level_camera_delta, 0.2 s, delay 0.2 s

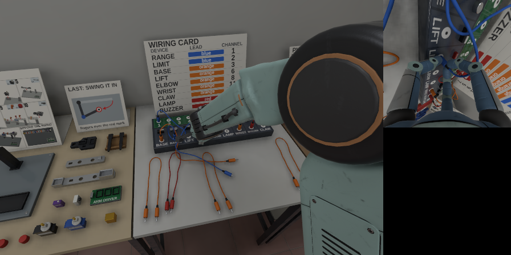R 41 532 504, 1 77 64, 9 -64 76, 9, tips 0 -20 149, 8 4 142, -8 4 142. Base. Camera 598, 0 72 70, 100 0 0

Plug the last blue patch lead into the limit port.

R500501501500500500497t500499497i512508505m488508505
